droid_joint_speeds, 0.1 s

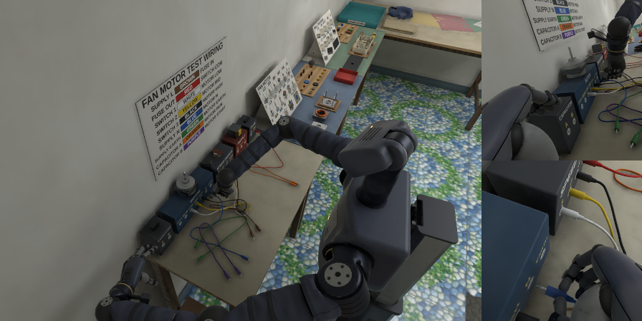R joints 82 29 -113 82 -117 69 -5, 622 -188 39, 43 33 -84, -12 -90 -42, 1, tips 18 34 106, 19 56 108, 7 45 63, -10 43 56, -22 42 51. L joints 64 32 -56 28 132 -85 -75, 638 242 152, -16 -58 -80, -44 76 -47, 96, tips 15 12 123, 21 -106 124, 4 -106 125, -13 -107 122, -28 -104 102. Torso joints 733. Camera 188 613 1166, 25 -67 -70, -93 -37 1

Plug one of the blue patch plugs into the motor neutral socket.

[-0.01, -0.02, 0.01, -0.05, 0.01, -0.01, -0.03, 1.00, 0.000, 0.000, 0.000, 0.000, 0.000, 0.000, 0.000, 0.000, 0.000, 0.000, 0.000, 0.000, 0.000, 0.000, 0.000, 0.00, 0.00, 0.00, 0.00, 0.00, 0.00, 0.00, 0.00, 0.000, 0.000, 0.000, 0.000, 0.000, 0.000, 0.000, 0.000, 0.000, 0.000, 0.000, 0.000, 0.000, 0.000, 0.000, 0.000]
